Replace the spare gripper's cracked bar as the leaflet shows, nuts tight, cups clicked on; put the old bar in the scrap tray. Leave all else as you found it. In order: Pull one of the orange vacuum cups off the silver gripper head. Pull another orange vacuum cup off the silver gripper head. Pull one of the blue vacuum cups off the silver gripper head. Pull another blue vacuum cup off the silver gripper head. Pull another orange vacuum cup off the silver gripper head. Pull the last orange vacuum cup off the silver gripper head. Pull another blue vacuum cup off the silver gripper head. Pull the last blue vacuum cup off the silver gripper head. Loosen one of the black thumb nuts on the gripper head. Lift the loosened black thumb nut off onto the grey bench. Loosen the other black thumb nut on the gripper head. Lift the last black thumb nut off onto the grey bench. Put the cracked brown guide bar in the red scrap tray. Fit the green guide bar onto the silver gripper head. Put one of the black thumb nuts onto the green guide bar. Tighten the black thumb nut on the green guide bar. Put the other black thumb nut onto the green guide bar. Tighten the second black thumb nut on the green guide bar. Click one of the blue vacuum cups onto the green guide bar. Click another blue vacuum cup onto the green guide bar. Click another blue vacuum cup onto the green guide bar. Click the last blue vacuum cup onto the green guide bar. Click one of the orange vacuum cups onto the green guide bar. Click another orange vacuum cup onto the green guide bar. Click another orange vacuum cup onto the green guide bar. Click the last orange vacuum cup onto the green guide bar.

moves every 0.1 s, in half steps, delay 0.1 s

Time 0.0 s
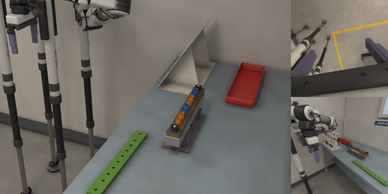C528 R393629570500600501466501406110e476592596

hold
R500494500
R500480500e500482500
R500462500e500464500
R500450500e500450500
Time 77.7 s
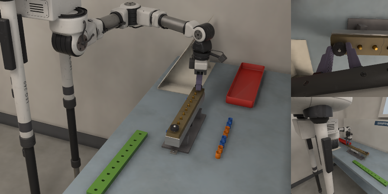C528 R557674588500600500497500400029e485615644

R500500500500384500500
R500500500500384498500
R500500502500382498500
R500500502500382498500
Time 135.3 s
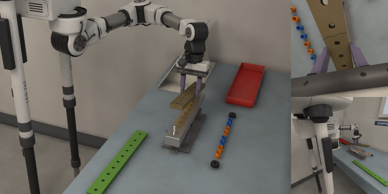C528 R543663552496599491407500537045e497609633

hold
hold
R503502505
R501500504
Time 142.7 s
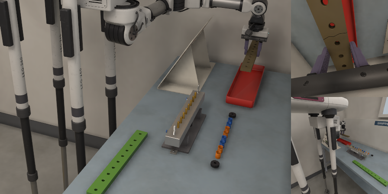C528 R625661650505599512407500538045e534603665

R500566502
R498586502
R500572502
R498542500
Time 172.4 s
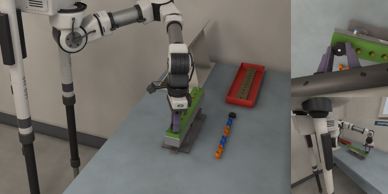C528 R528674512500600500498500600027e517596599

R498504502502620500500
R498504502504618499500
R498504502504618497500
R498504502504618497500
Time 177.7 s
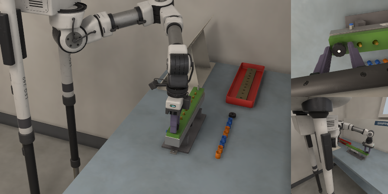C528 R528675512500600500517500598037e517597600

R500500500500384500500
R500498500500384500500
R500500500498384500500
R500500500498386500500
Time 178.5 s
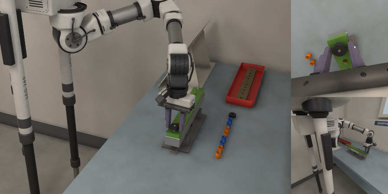C528 R528675512500600500411500546037e516591598

hold
hold
R500500500500500500463
hold
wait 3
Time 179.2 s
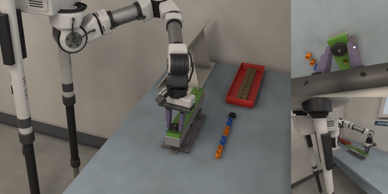C528 R528675512500600500411500546029e516591598

hold
R500500500500518500500
R500502500500558500500
R500502500500596500500e504522507
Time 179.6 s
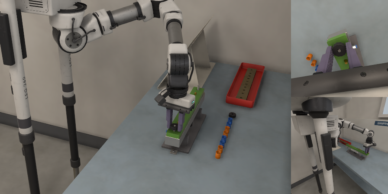C528 R528675512500600500415500553029e516591598

R500502500502614500500
R500502500502618500500
R500502500502616500500
R500502500502616500500
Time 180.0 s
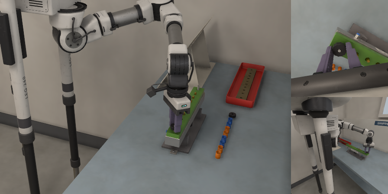C528 R528675512500600500475500597029e517595599

R500502500502618500500
R500502502504618499500e503518504
R500502502504618499500
R500502502504616499500
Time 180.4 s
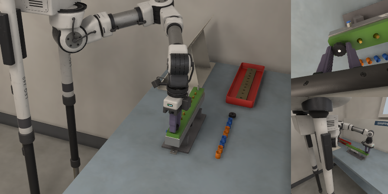C528 R528675512500600499553501585029e517598600

R500502502504616499500
R500502502504616499500
R500502502504618497500
R500502502502618498500
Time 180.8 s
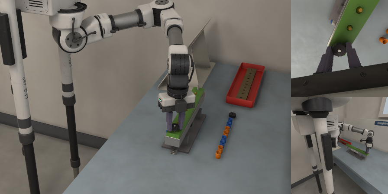C528 R528675512499600500598501521028e518601600

R500502502502618498500
R500502502502616498500
R502502502502616498500e501514504
R503502504502618498500
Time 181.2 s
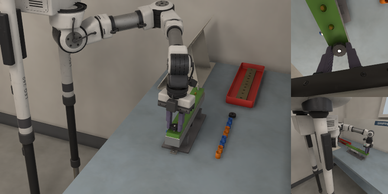C528 R528675512500600500583500444028e518602601

R502502502502618498500
R502502502502618498500
R502502502502616500500
R502502502502616500500
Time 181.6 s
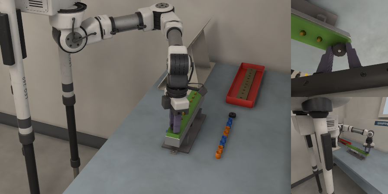C528 R527675512500600499517499401028e518605601

R502502502502616498500
R502502502502618498500
R502502502504618497500e502508498
R502502502504600497500
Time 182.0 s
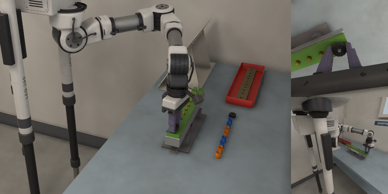C528 R527675512499600499440499420028e518606602

R502502502502558498500
R502502500502522500500
hold
hold
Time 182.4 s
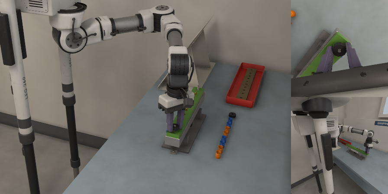C528 R528675512499600500416499446028e518607601

R502502500500498498514
R502502500500498498508
hold
hold
R500500500502496500500
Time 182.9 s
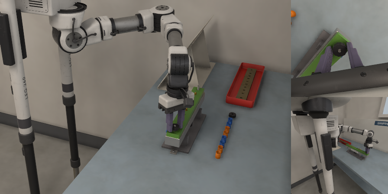C528 R528675512500600500416500446040e518607601

R500498500500464500500
R500498500500422500500
R500500500498392498500
R500500500500384498500
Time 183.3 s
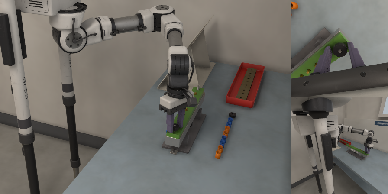C528 R528675512500600500432500427036e518606601

R500500500498382500500
R500500500498382500500
R500500500498384500500
R500500500498384500500e500498500
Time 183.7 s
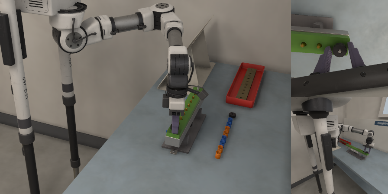C528 R528675512500600500505500400036e518604601

R500500500498384500500
R500500500498382500500
R500500500500382500500
R500500500500382500500
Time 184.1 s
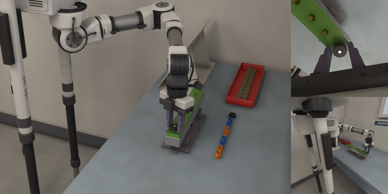C528 R528675512500600500575500434036e518603601

R500500500498384500500
R500500500498384498500
R500500500498384500500
R500500498498382500500
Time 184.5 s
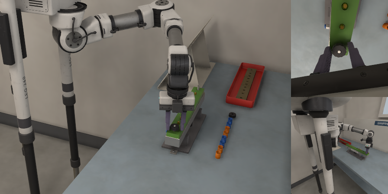C528 R528675512500600500600500509036e518601601

R500500500498382500500
R500500500500384500500
R500500500500384500500e500492498
R500500500500384500500
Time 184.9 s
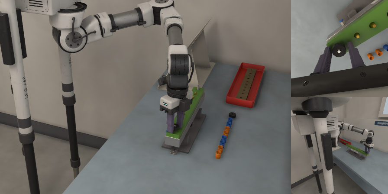C528 R528675512500600500563500578036e518598600

R500500500498382498500
R500500500498382498500
R500500500498382500500
R500500500498384500500
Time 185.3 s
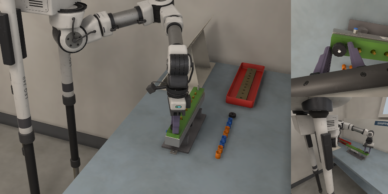C528 R528675512501600500487500599036e517596600

R500500500500384500500
R500500500500386500500
R500500500498418500500
R500498500498462500500
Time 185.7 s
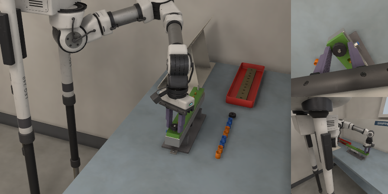C528 R528675512500600500420500560036e517593598

R500500502500492500500
hold
R500500500
R500500500500500500464
hold
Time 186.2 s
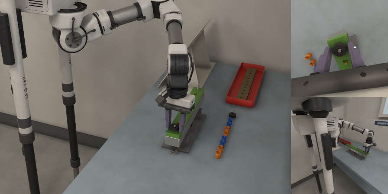C528 R528675512500600500411500546036e517592598

R500500500
hold
hold
hold
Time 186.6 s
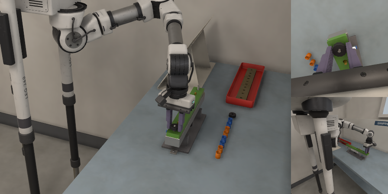C528 R528675512500600500411500545029e517592598

R500500500500518500500
R500500500500558500500
R500500500502596500500
R500500500502614500500e503522505
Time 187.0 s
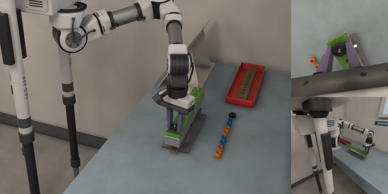C528 R528675512500600500425500566029e517593599

R500500500502618500500
R500500500502618502500
R500500500502616502500
R500500500502616500500
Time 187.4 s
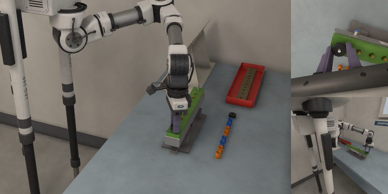C528 R528675512500600500495500600029e517596600

R500500500502616500500
R500500502504618499500
R500500502504618499500
R500500502504618499500
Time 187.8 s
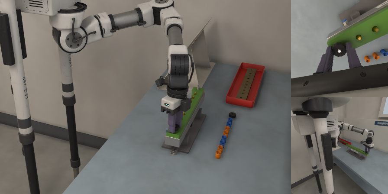C528 R528675512500600499569501573029e517599600

R500500502502616500500
R500500502502616500500e502516502
R500500502504618497500
R500502502504618497500
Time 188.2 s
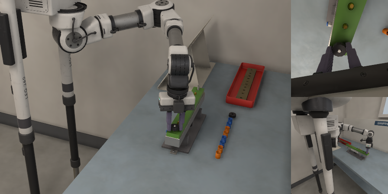C528 R528675512499600499600501501029e518602601

R501502504502618498500
R503502504502616498500
R503502504502616498500
R502502502502616498500
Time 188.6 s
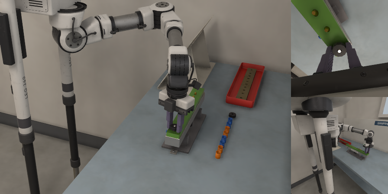C528 R527675512500600500570500429029e518603601

R502502502502618498500e500512502
R502502502502618498500
R502502502502618500500
R502502502502616500500
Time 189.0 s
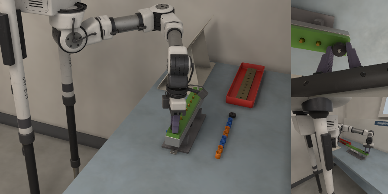C528 R527675512500600500497500400029e518606601

R502502502502616498500
R502502502502616498500
R502502502502602498500
R502502500502560500500
